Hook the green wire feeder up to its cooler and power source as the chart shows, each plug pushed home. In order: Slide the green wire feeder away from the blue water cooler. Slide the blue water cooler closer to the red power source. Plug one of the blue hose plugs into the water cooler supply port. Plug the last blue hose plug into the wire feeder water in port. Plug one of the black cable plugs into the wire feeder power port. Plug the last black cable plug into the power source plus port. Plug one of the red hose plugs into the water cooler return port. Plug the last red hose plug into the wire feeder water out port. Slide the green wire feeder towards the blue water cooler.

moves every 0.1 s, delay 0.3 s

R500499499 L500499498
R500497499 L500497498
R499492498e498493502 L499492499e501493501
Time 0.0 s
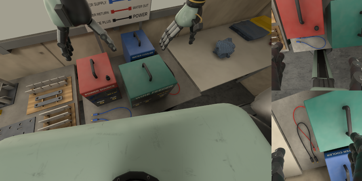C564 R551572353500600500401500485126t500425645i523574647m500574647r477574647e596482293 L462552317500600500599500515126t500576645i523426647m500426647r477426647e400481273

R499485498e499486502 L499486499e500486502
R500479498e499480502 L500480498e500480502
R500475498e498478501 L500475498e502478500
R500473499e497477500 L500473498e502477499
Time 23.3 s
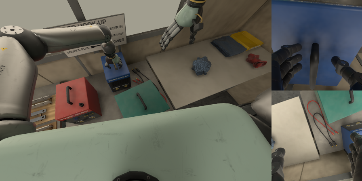C564 R551572352500600500401500485126t500425645i523574647m500574647r477574647e597482292 L456642377492596525405500468059t500539645i523462647m500463647r477462647e413545312

hold
Lt500495500i500505500m500505500r500505500
Lt500495500i500505500m500505500r500505500
Lt500495500i500505500m500505500r500505500
Lt500495500i500505500m500505500r500505500
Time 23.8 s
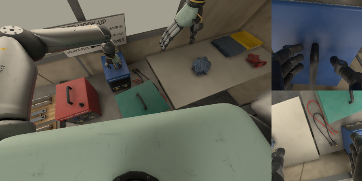C564 R551572352500600500401500485126t500425645i523574647m500574647r477574647e597482292 L456642377492596525405500468052t500536645i523466647m500466647r477466647e412545312

Lt500495500i500505500m500506500r500506500
Lt500495500i500505500m500506500r500506500
Lt500495500i500505500m500506500r500506500
Lt500495500i500505500m500506500r500506500
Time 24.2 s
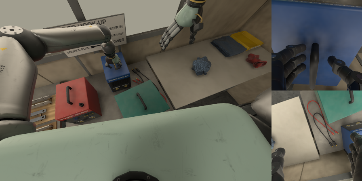C564 R551572352500600500401500485126t500425645i523574647m500574647r477574647e597482292 L456642377492596525405500468041t500531645i523471647m500472647r477471647e412545312

Lt500495500i500505500m500506500r500506500
Lt500495500i500505500m500506500r500506500
Lt500495500i500505500m500506500r500506500
Lt500495500i500505500m500506500r500506500
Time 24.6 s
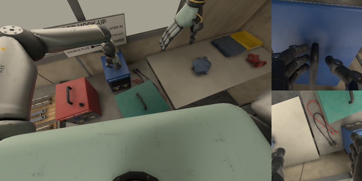C564 R551572352500600500401500485126t500425645i523574647m500574647r477574647e597482292 L456642377492596525405500468029t500526645i523477647m500478647r477478647e412545312

Lt500495500i500505500m500506500r500506500
Lt500495500i500501500m500506500r500501500
L499499499500499500500t500495500m500506500r500500499
Lt500495500i500499500m500506500
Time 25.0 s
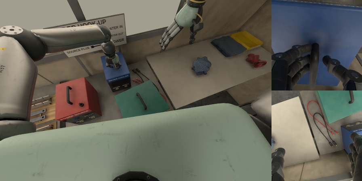C564 R551572352500600500401500485126t500425645i523574647m500574647r477574647e597482292 L456642377492596525405500468017t500520645i523481647m500485647r477484647e412545312

Lt500495500m500506499
Lt500495500m500503500
Lt500495500m500501499
Lt500495500
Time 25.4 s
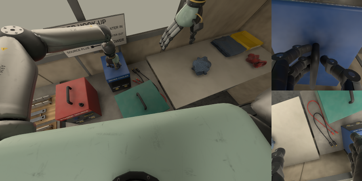C564 R551572352500600500401500485126t500425645i523574647m500574647r477574647e597482292 L456642377492597525406500467006t500515645i523481647m500491647r477484647e413545312

Lt500495500
Lt500497500i500501500
Lt500493496i500506498m500506498r500505498
Lt500484490i500511496m500512495r500510496
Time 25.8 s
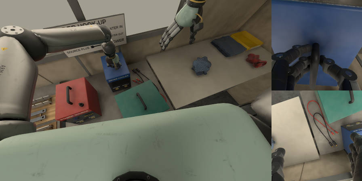C564 R551572352500600500401500485126t500425645i523574647m500574647r477574647e597482292 L456642377492597525406500467001t500510645i523481647m500491647r477484647e413545312

Lt500476484i500516494m500517493r500515494
Lt500476484i500516494m500517492r500515494
Lt500476484i500516494r500515494
Lt500476484i500517494m500517492r500515494
Li500517493
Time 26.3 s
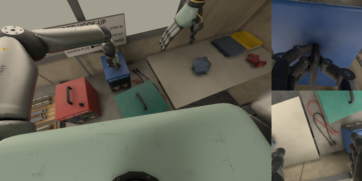C564 R551572352500600500401500485126t500425645i523574647m500574647r477574647e597482292 L457642377492597525406500467000t500505643i523483646m500493646r477486646e413546312

hold
Lt500475484
L498497498
L496497497500501501500
L493497496500502501500
L488497494501504501500
L483497493501505501500t500477485i500519493e487495495
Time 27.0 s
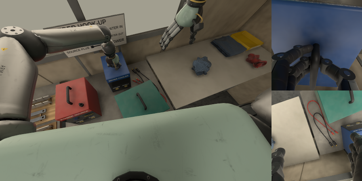C564 R551572352500600500401500485126t500425645i523574647m500574647r477574647e597482292 L457642377492597525406501467000t500505643i523484646m500494646r477487646e412546312

L476497491500506501500t500477484i500519493r500516493e483495493
L470497489500507502500e481495492
L464498487500508502500e478496490
L460498487500508502500
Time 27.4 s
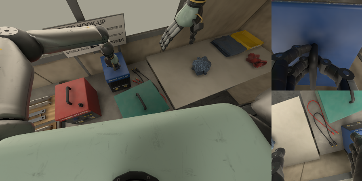C564 R551572352499600500401499485126t500425645i523574647m500574647r477574647e596482291 L455643376494597525404502472000t500502642i523480646m500491647r477486646e408545310

L457497487500507502500t500483487i500528491m500524489
L456496488501507503500
L461496491501506502500
L464496494501504502500
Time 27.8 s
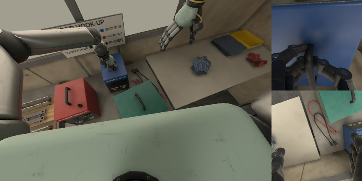C564 R550572351499600500401499485126t500425645i523574647m500574647r477574647e594482290 L448642374498597526401502485000t500497639i523473648m500487649r477482648e398543306

L470496496501502502500
L476496498502501502500
L479496499
L481496499
